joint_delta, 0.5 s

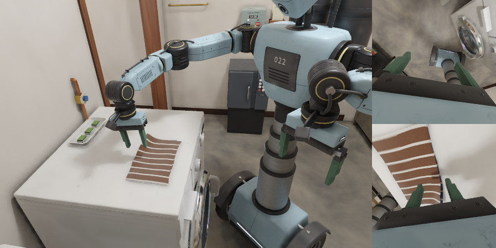R joints 87 17 -98 42 101 -85 -22, 602 -195 911, -7 8 -99, 71 -70 -11, 55. L joints 93 65 -79 119 98 -101 55, 375 299 1040, 0 0 -100, 0 -100 0, 110. Torso joints 274. Camera 838 515 1448, -45 -71 -54, -82 56 -5

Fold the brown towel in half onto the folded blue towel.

R557716454906445545690500 L498500499502498502501500 T502
